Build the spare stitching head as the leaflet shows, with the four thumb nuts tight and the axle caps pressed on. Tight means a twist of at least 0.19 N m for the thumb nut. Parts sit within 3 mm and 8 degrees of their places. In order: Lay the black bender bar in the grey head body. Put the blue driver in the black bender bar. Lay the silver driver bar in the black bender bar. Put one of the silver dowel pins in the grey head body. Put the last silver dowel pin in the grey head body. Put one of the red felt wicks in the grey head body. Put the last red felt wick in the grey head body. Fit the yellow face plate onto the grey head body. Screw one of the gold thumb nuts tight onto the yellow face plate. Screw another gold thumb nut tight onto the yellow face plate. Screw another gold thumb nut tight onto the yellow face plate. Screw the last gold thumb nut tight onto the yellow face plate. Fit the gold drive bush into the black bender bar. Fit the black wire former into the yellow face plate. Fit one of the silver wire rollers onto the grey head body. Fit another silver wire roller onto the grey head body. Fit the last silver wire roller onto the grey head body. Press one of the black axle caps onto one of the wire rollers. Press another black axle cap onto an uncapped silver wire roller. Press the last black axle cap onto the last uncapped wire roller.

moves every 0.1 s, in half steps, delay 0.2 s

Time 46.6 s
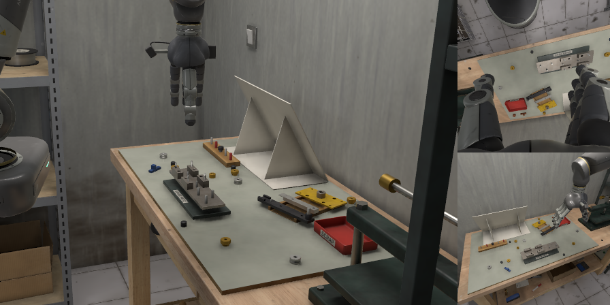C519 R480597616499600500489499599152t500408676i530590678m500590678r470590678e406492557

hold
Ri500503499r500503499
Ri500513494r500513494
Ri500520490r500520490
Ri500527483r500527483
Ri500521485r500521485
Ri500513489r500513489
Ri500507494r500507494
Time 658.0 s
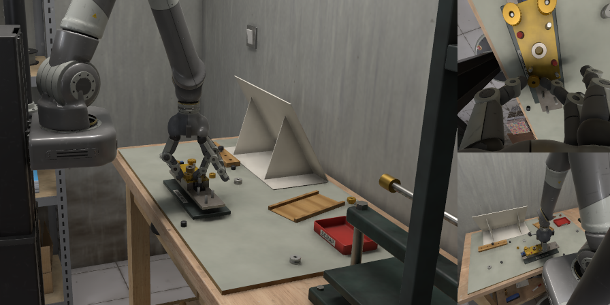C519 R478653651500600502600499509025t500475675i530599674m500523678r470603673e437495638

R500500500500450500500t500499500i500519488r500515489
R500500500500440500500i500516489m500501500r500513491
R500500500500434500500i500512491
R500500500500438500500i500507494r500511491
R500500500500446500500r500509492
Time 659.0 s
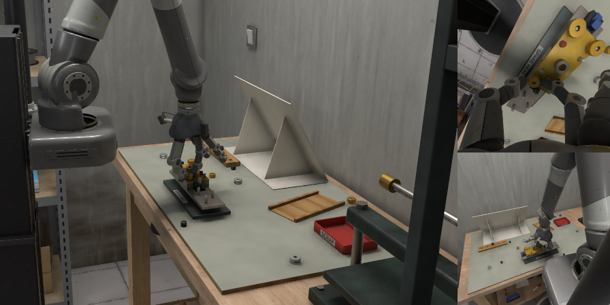C519 R478653652500600502558499582027t500474675i530624657m500524678r470625657e441495633

hold
Rt500503500m500496500
Rt500504500
hold
Rt500501500i500500501m500497499r500499501
Rt500504499i500494505m500491497r500494505
Rt500508497i500493506m500486495r500493506
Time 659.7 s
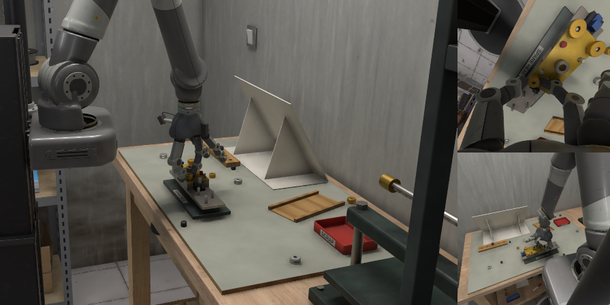C519 R478653652499600502558499581022t500476676i530624657m500522678r470625657e441495633

Ri500490508r500492506
R500500500500510500500t500509497i500494505m500486495r500492506
R501500498500522500500i500496503r500492506
R500500500500536500500i500498501r500492505
R500500500502550501500i500498501r500492505
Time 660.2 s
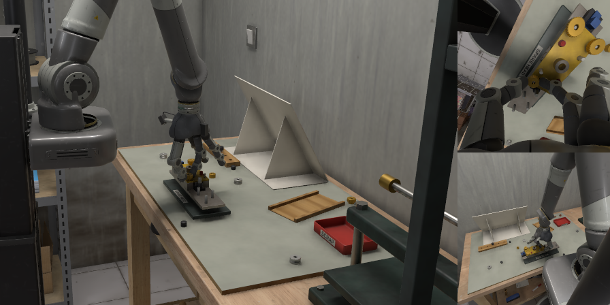C519 R478653652500600502564499576019t500477675i530611668m500520678r470613666e441495633

R501500498502560501500i500498501r500492505e489500517
R501500498500566500500i500495503r500492505e485500522
R500498500499564502500i500494503r500492504
R500498500499554502500i500495503r500493503
R500500500500540500500i500496502r500495502
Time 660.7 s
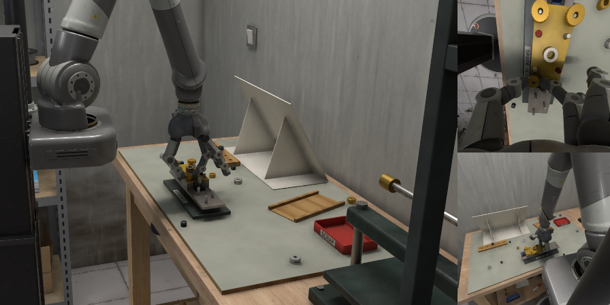C519 R478653651500600502594499535019t500477675i530606671m500520678r470602673e439495636

R498500499500528500500i500496502r500496502
R498500499500514500500
Ri500497501
Ri500497501
Ri500497501
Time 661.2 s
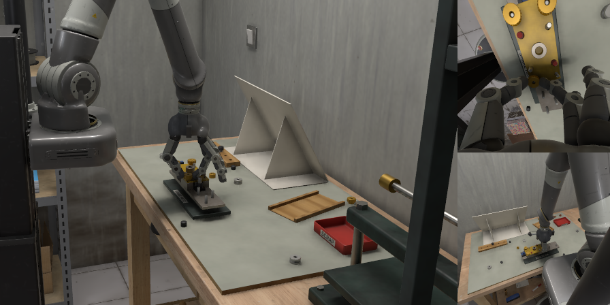C519 R477653651500600502600500507019t500477675i530597675m500520678r470594677e437495639

Rt500506498i500498501m500490497
Rt500502499i500501500m500496499
Rt500499500m500501500
Rt500498500m500502500
Rt500498500
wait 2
R500500500500490500500
R500498500500476500500
R500498500500462500500
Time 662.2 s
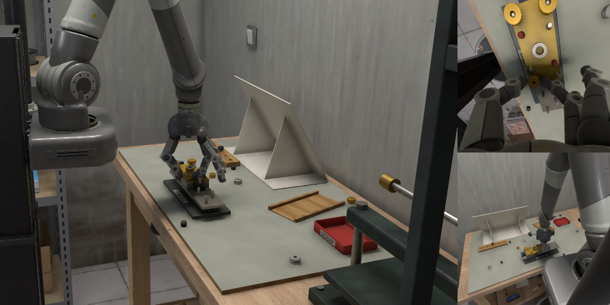C519 R477653651500600502600500510025t500475675i530598675m500523678r470594677e437495639

R500500500501452498500
R503500500501440498500t500501500
R501500498500434500500
R500500500498438499500i500504498m500501500r500504498
R500500500498446499500
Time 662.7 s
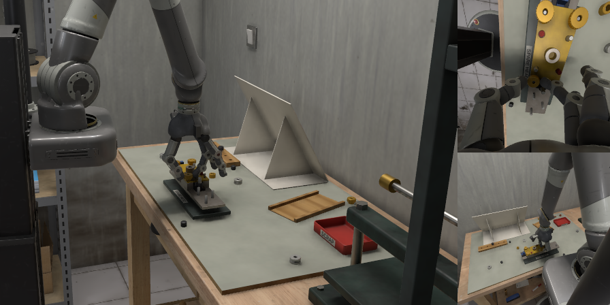C519 R478653652500600502582499557024t500475675i530598675m500523678r470594677e439495635

R500500500500460500500t500499500i500507496r500508496
R500500500502472501500
R500500500500486500500
hold
Ri500509494r500510494
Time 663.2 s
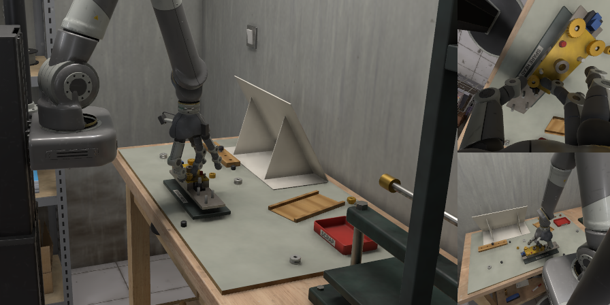C519 R479653652499600502557499582026t500474675i530605671m500524678r470602673e441495633

Ri500511492r500513492
Rt500503500i500518487m500496500r500520486
Rt500501500i500512491m500496499r500514490
Rt500504499i500502498m500492498r500504497
Rt500508498i500495505m500488496r500496504
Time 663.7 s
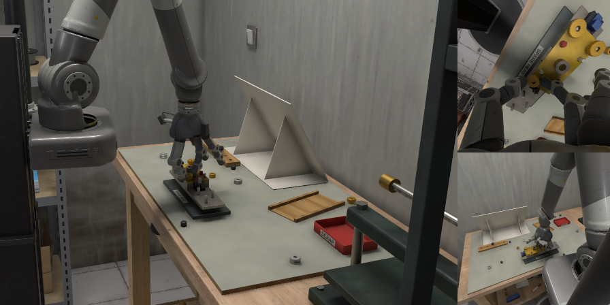C519 R478653652500600502558499582023t500475675i530623658m500522678r470622660e440495633

Rt500509497i500493506m500487495r500492506
R498500499500510500500t500509497i500494505m500487495r500492506
R500500500500524500500i500493505m500486495r500493505
R500498500500538500500i500494504r500497502
R500498500500548500500i500497502
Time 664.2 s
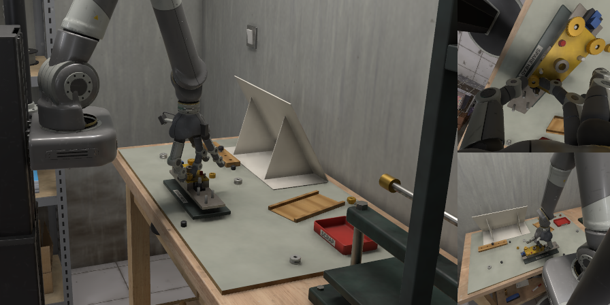C519 R478653652500600502565499576019t500477675i530612668m500520677r470609670e440495634

R498500499502560501500
R498500499502568501500
R500498500499562502500
R500498500499554502500i500502498r500502498
R500500500500542500500
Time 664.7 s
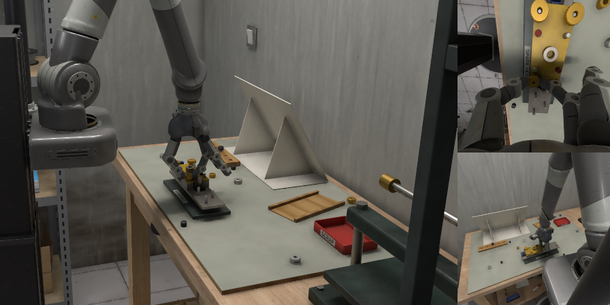C519 R478653651500600502596500529019t500477675i530606672m500520677r470605672e438495637

R498500499500528500500
R500498500500514500500
hold
hold
Rt500506498i500505497m500490497r500505497
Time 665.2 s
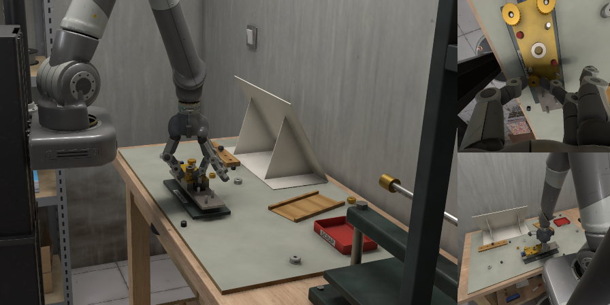C519 R478653651500600502600500506019t500477675i530602674m500520677r470602674e437495638

Rt500502499i500502499m500497499r500502499
Rt500499500i500501500m500501500r500501500
Rt500498500m500502500r500499500
R500500500500498500500i500499500
R500500500500488500500i500498501r500497502
R498500499500476500500i500502499m500501500r500501500
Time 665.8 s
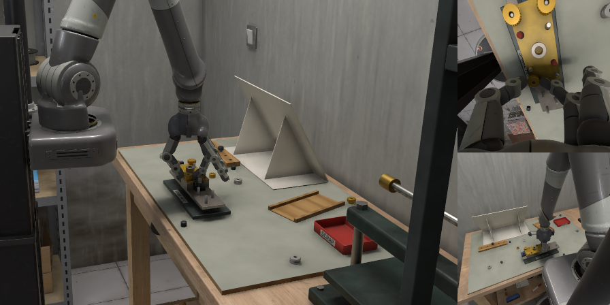C519 R478653651500600502600500506023t500475675i530602674m500522678r470601674e437495638

R498500499500464500500i500501500r500502499
R500500500500450500500i500502499r500505497
R500500500500438500500i500503498
R500500500501434498500i500507495r500508495
R500500500501438498500i500512492m500501500r500508494
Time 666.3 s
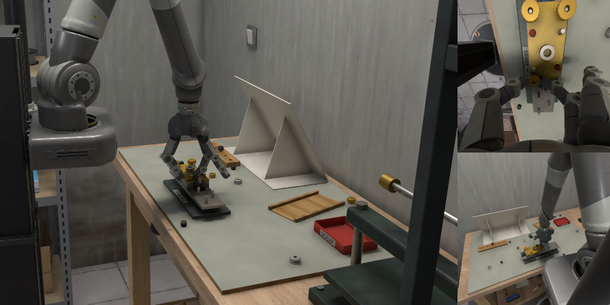C519 R478653651500600502594500534025t500475675i530604673m500523678r470602674e439495636

R500500500500446500500t500499500i500510493r500514490
R500500500500458500500i500514489
R500500500500472500500t500499501i500510492r500509493
R498500499500486500500r500505496
Rr500505496
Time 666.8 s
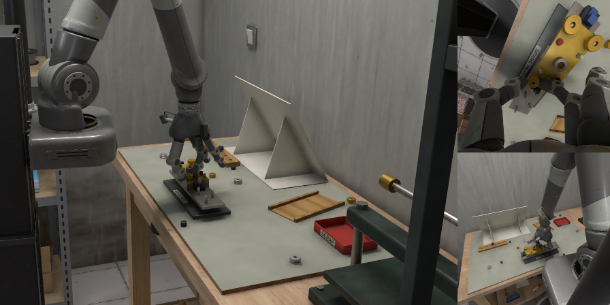C519 R478653652499600502560499580026t500474675i530613667m500524678r470616665e441495632

hold
Ri500505496r500505496
Rt500505500i500508493m500496500r500505495
Rt500503499m500497499r500503497
Rt500506498i500503498m500492498r500500499
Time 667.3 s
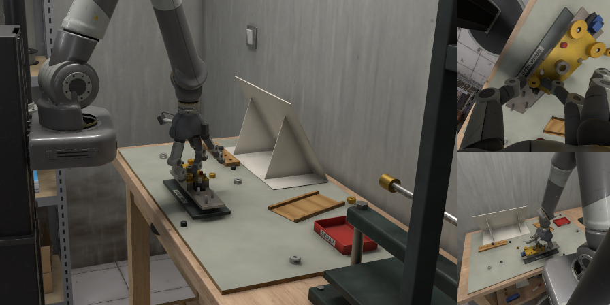C519 R478653652499600502557499582027t500474676i530618663m500524678r470621660e441495632

Rt500502500i500504496m500498500r500504496
Rt500505499i500502498m500493498r500503497
Rt500508498i500495504m500488496r500500499
R500500500500502500500t500509497i500492506m500486495r500496503
R500500500500512500500t500510497i500492506m500486495r500495504
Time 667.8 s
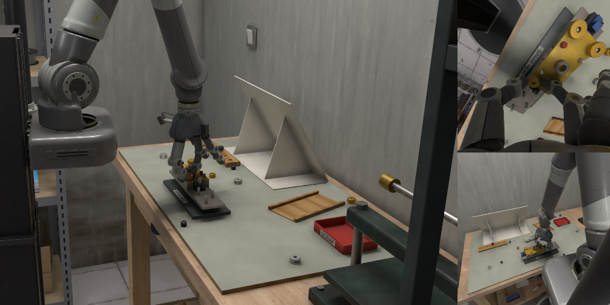C519 R478653652499600502557499582020t500477676i530623659m500521678r470618663e441495632

R500498500500524500500i500492506r500496503
R500498500500538500500i500492505r500497502
R500500500500550500500t500509497i500492505
R500500500499560502500i500492505
R500498500499566502500i500492505m500487496r500498501
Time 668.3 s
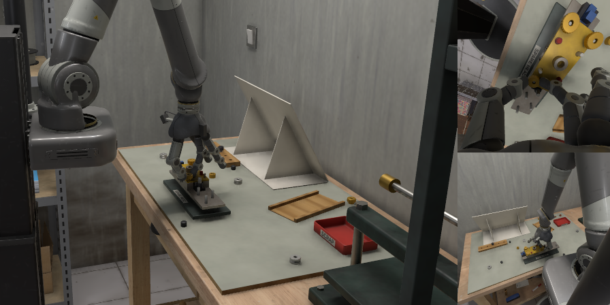C519 R478653652500600502575499567019t500478676i530609668m500520677r470609669e440495634

R500498500500564500500t500508497i500492505r500497502e487500520
R500500500500554500500i500493504r500497502
R500500500500542500500m500488496r500497502
R501498498500528500500t500507497r500499500
R500498500500514500500m500489496
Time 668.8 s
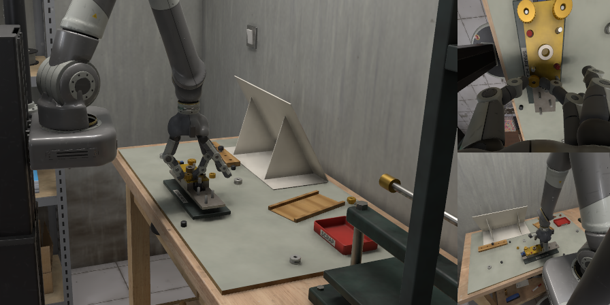C519 R478653651500600502598500519019t500478676i530599675m500520678r470606671e438495638

R500500500i500499500r500499500
Rr500496502
Rt500508497i500499500m500487495r500495503
Rt500507498i500499500m500490497r500497502
Rt500502499m500497499r500501499
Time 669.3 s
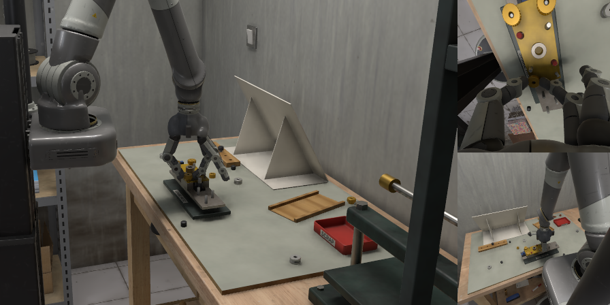C519 R477653651500600502600500505019t500478676i530596676m500520678r470603672e437495639

Rt500499500i500501500m500501500r500503498
Rt500498500m500502500
Rt500498500m500502500r500502499
hold
R500500500500498500500t500499500
R500500500500488500500t500499500i500511494m500501500r500509495
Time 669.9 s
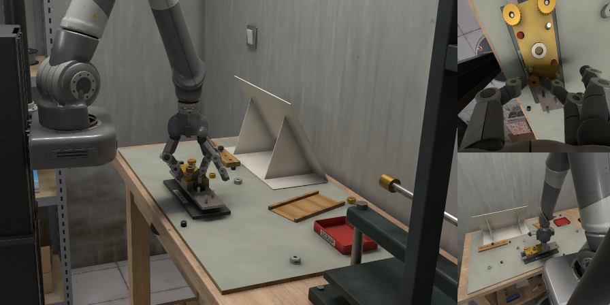C519 R477653651500600502600500506024t500475676i530597676m500523678r470603672e437495639

R500500500500478500500t500499500i500517490r500514490
R501500498500464500500t500499500i500520487r500512491
R501500498500450500500i500515489
R500498500500438500500i500511491r500506495
R500498500500432500500i500507494
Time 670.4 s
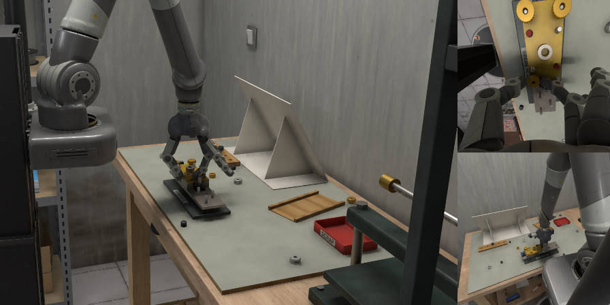C519 R478653651500600502596500528026t500474676i530615665m500524678r470613666e438495638

R500500500501438498500
R500500500501446498500i500503498
R498500499500460500500r500506495
R500500500500472500500
R500500500500486500500
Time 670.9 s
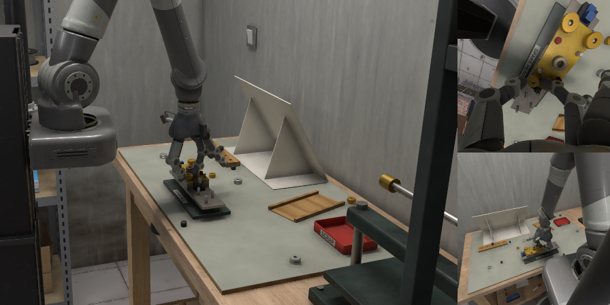C519 R478653652500600502562499578026t500474676i530625656m500524678r470615665e440495633

Rr500505496
Rr500505496
Rr500505496
Rt500504500m500496500r500505495
Rt500502499i500499501m500497499r500503497
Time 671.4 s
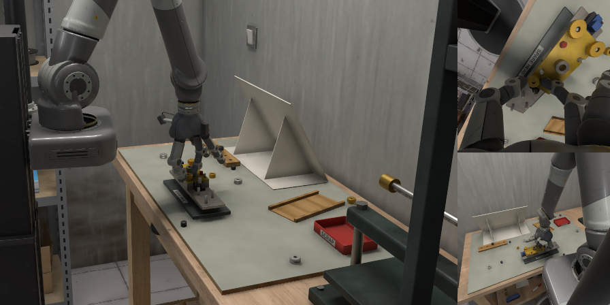C519 R478653652500600502557499582025t500474676i530625657m500523678r470621660e441495633

Rt500506498i500497503m500492497r500500499
Rt500509497i500493506m500487495r500497502
R500500500500502500500t500509497i500491508m500486495r500494505
R500500500500510500500i500492506m500487496r500495504
R500498500500522500500i500492506r500496503
R500498500500538500500i500494504r500496502
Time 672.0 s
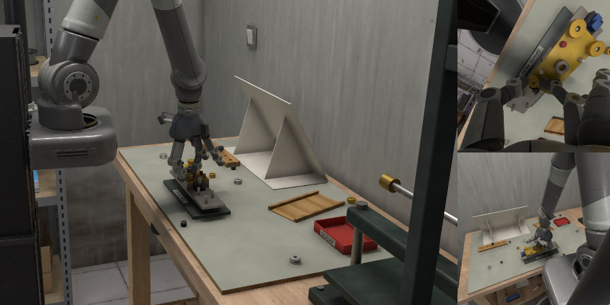C519 R478653652500600502560499580020t500477675i530615665m500520677r470613667e441495633

R500500500500550500500i500498501r500497502
R500500500499560502500r500498501
R500500500499568502500i500503498r500495503
R498500499500564500500
R498500499500554500500
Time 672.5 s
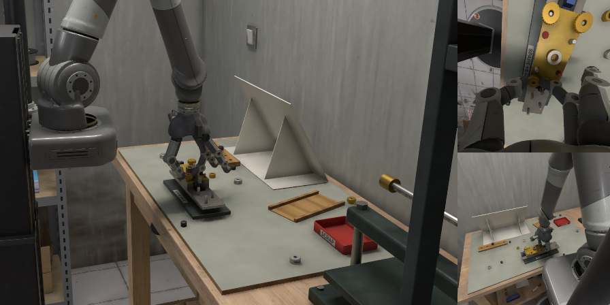C519 R478653651500600502592500540019t500477675i530604673m500520677r470607670e439495636

R498500499500540500500t500509498r500496502
R500500500500528500500
R500500500500516500500
Ri500503498r500497501
R500500500500498500500
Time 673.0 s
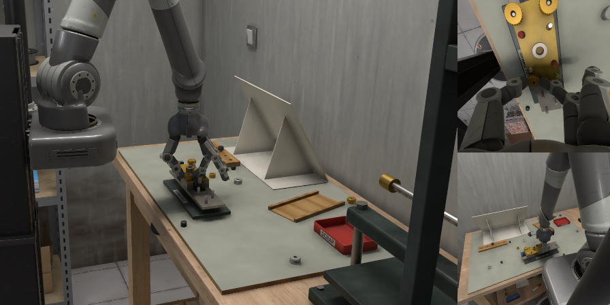C519 R477653651501600502600499506019t500478676i530605672m500520677r470601674e437495638

R500500500500498500500t500508497r500497501
Rr500496502
hold
hold
Rt500506498i500502499m500490497
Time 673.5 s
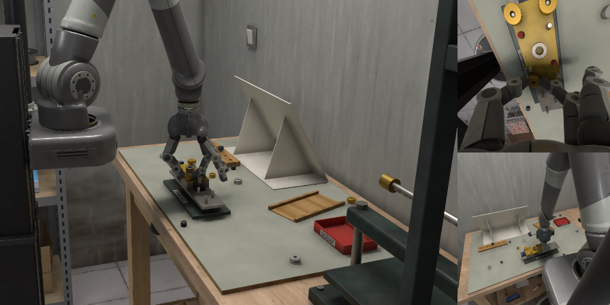C519 R477653651500600502600499507019t500478676i530605672m500520677r470597676e437495638

Rt500502499i500501500m500497499r500501500
Rt500499500m500501500r500501499
Rt500498500m500502500
Rt500498500m500502500
hold
R500500500500498500500
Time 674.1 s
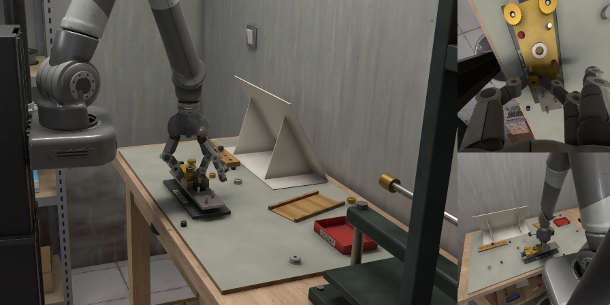C519 R477653651500600502600499507024t500475676i530605672m500523678r470596676e437495638

R500500500500490500500i500504497r500506498
R500500500500480500500t500499500i500511492r500514492
R500500500500466500500i500510493m500501500r500517490
R501498498500454500500i500516488r500516489
R501498498500444500500r500514490
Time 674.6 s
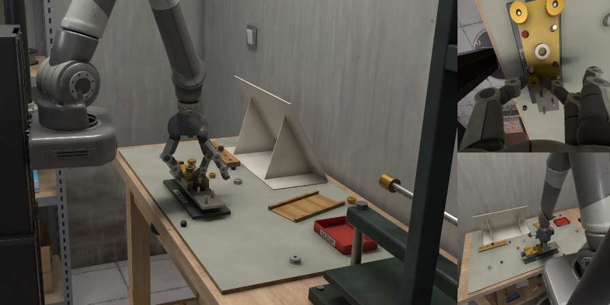C519 R478653651500600502597499523025t500474676i530610669m500523678r470608669e438495637

R500500500500438500500i500506495r500510492
R500502500500442500500i500505495r500507495
R500500500500450500500i500504496
R498500499500462500500
R498500499500476500500
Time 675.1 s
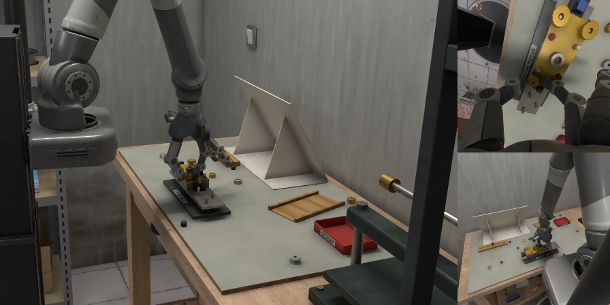C519 R479653652500600502571499570026t500474676i530622659m500524678r470625657e440495634

R500500500500488500500r500501499
Rr500502498
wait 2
Rt500505500m500496500r500502498
hold
Rm500496500
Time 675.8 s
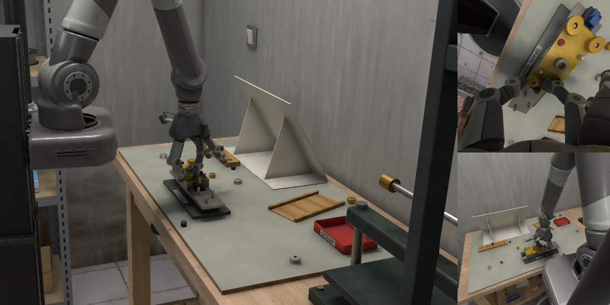C519 R478653652499600502562499578026t500474676i530624657m500524678r470623659e441495633

Rt500501500m500499500
Rt500510496i500497503m500484494r500501499
Rt500521491i500493506m500469485r500497502
Rt500528487i500493506m500460478r500493505
Ri500492506r500493506
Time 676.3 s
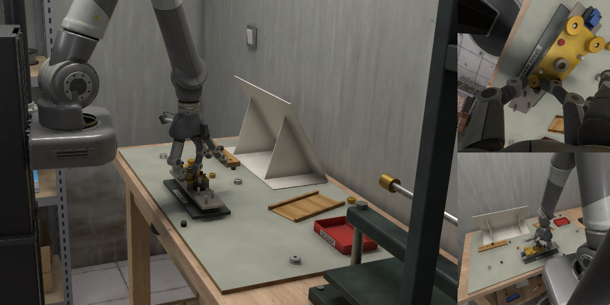C519 R478653652499600502562499578019t500477676i530623658m500520678r470621660e441495633

R500498500500502500500i500492506m500461479r500495503
R500500500500506500500i500492506r500498502
R500500500500508500500i500492505r500496502
R500498500500508500500i500492505r500493504
R500498500500508500500i500492505r500493504
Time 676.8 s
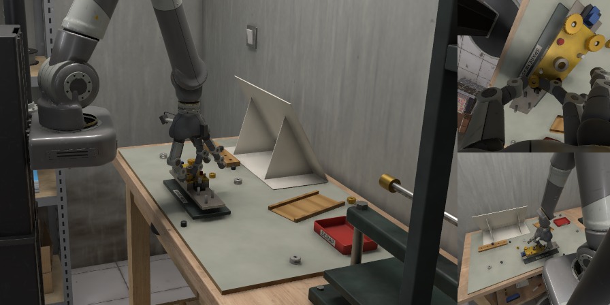C519 R478653652499600502565499576017t500478675i530611668m500519677r470610669e441495633

R500498500500508500500i500492505r500493504
R500498500500508500500i500494503r500494503
R500498500500510500500
R500498500500510500500r500497501
R500498500500508500500i500497501r500496501
